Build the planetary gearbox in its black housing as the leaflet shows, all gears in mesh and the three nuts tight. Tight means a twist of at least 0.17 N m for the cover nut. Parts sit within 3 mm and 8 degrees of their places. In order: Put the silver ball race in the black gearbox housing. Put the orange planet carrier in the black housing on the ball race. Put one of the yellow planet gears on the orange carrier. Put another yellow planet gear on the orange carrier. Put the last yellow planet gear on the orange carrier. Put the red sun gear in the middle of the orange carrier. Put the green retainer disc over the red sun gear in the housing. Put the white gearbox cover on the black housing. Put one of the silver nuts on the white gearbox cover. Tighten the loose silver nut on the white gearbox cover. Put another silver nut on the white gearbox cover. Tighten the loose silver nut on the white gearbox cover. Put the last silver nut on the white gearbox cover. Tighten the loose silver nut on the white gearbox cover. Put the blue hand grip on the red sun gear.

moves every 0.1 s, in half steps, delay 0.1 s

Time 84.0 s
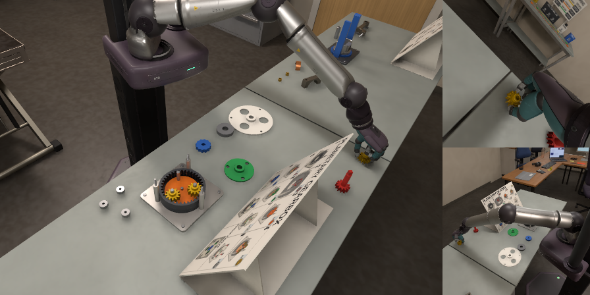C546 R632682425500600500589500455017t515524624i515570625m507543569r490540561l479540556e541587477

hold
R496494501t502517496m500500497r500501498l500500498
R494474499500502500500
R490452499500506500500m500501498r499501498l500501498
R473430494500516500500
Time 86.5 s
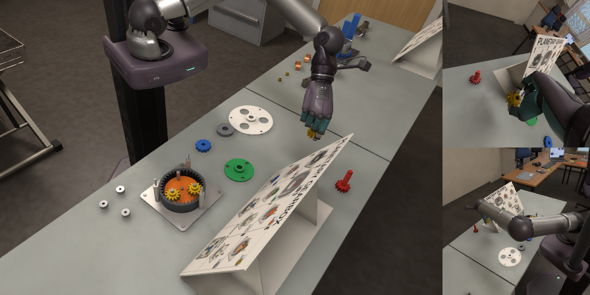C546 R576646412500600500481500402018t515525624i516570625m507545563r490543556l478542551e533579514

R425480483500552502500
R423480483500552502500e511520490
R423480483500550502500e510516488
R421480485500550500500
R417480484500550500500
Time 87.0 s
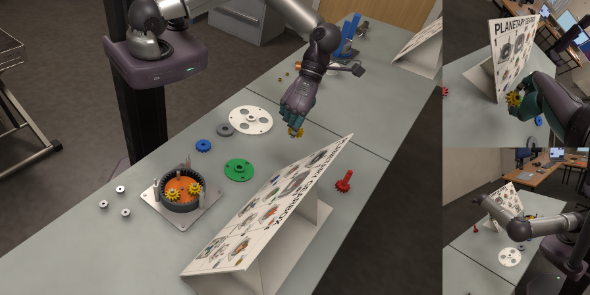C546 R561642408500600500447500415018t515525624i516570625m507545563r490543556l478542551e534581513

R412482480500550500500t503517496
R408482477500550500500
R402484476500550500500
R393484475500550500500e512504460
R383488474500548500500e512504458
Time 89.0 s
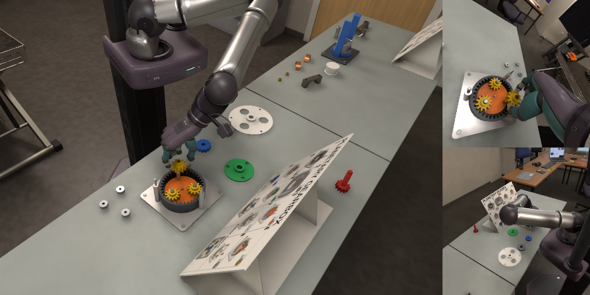C546 R485663391500600500406500465018t516525624i516570625m507545563r490543556l478542551e540585482

Rt500516496
hold
R498500500
hold
hold
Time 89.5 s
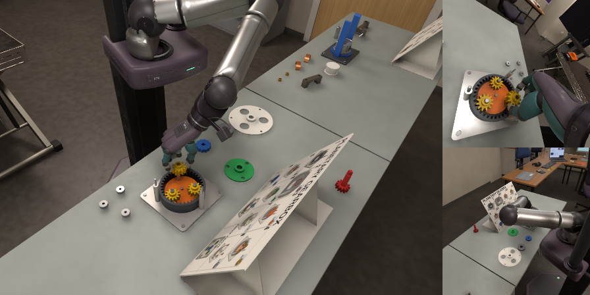C546 R485665391500600500406500465018t515525624i516570625m507545563r490543556l478542551e541586482

hold
R498500500
hold
hold
R496504501502502500500
R492506501502504502500
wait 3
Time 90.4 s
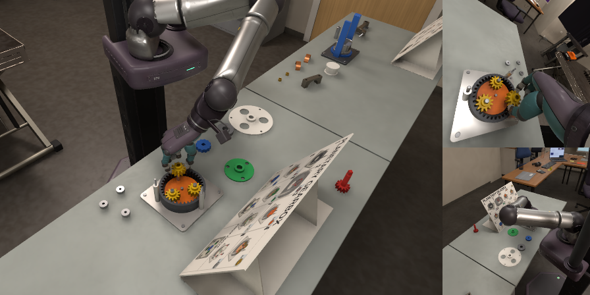C546 R484666391500600501406500466018t515525624i516570625m507545563r490543556l478542551e541587481

hold
R496500499
R494502499498500498500
R494504501
R494506501
R496508501
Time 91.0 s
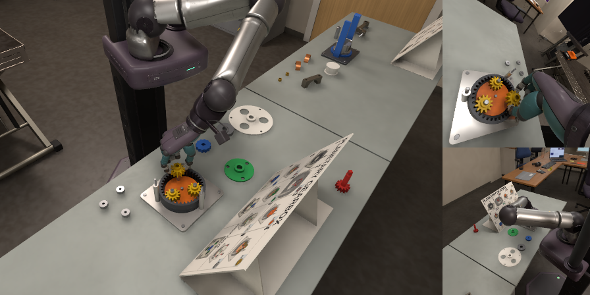C546 R484667391500600500406500466018t515525624i516570625m507545563r490543556l478542551e541587481

R498508500
R498510500
R498512500
R496512501
R498512500
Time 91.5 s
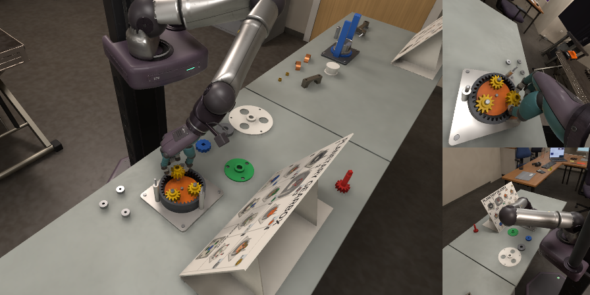C546 R484669391500600500406500466018t515525624i516570625m507545563r490543556l478542551e541587480

R498512500
R498512500
R498510500
R496508501
R496508501
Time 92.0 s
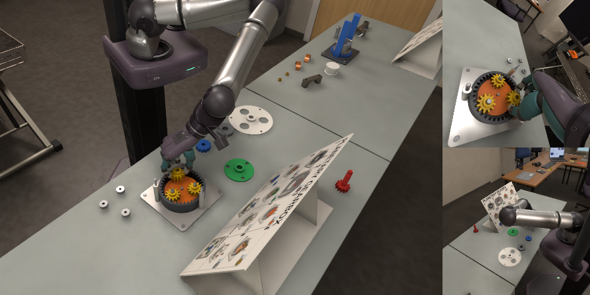C546 R484671391500600500406500466018t515525624i516570625m507545563r490543556l478542551e541589480

R496512501e502512498
R496514501e502512498
R498498500e500498502
hold
hold
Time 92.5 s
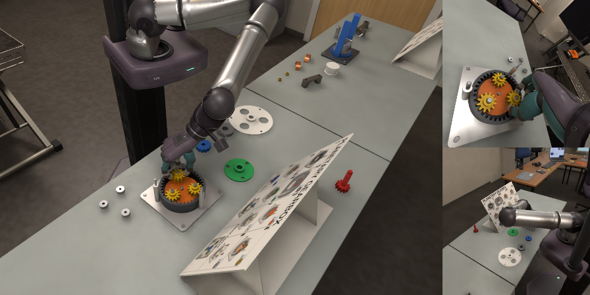C546 R484673391500600500406500466018t516524624i516568625m507545563r490543556l478542551e541590479

hold
hold
R496498501
R496498501
R496492501
R496488501
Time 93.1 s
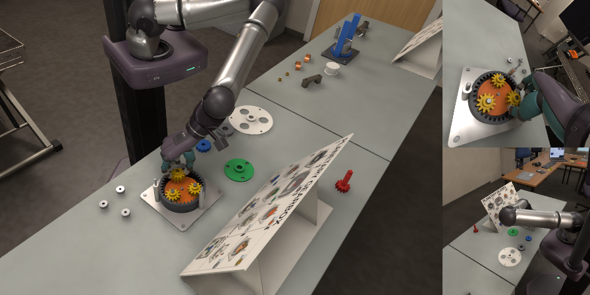C546 R484672391500600500406500466018t516524624i516568625m507545563r490543556l478542551e541589479

hold
hold
hold
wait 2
R498498500498506498500
R498500502497510496500
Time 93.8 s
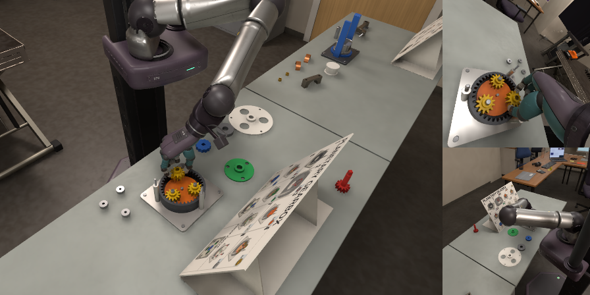C546 R483671391500600500406500466018t515524624i516569625m507545563r490543556l478542551e541588480

R498504500
R498506500t502517496
R498508500
R498508500
R498510500
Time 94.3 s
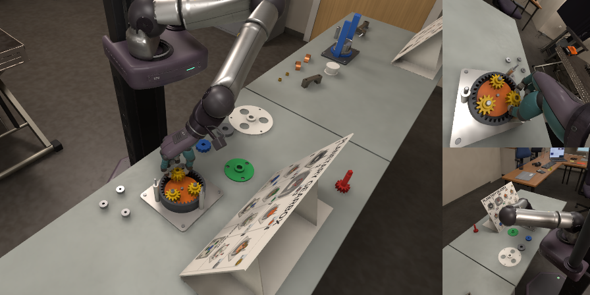C546 R484671391502600499404501471018t516524624i516569625m507545563r490543556l478542551e541589479

R498512500
R496514501
R496514503
R496512503
hold
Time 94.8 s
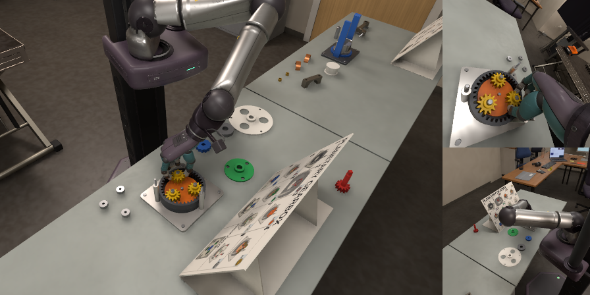C546 R484674391502600499404501470018t516524624i516569625m507545563r490543556l478542551e541590478

R498504500
hold
hold
hold
R496500501t501512498i501490498
Rt500503500i500498500
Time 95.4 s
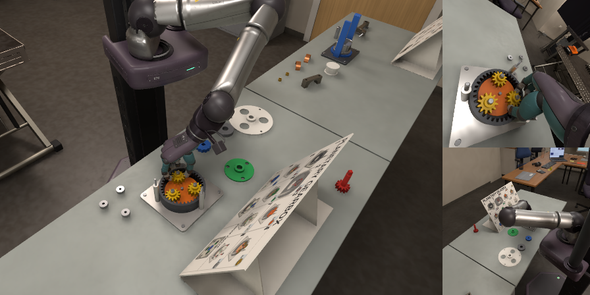C546 R484675391501600499404501470018t516524624i516568625m507545563r490543556l478542551e542591478

Rt500499500i500502500
Rt500498500i500503500
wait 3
Rt500501499i500504500
hold
Ri500505500
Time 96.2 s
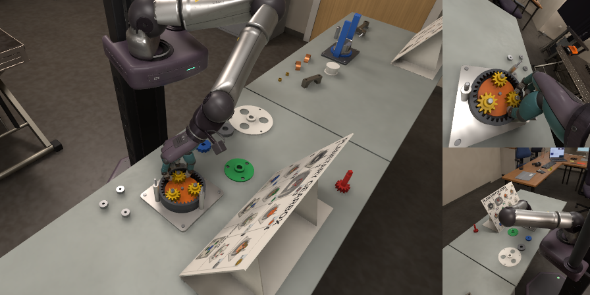C546 R484675391501600499404501470022t516520625i516568625m507545563r490543556l478542551e541590478

hold
Rt500502500i499506501
hold
R496484501i499506501
R496464501i499506501
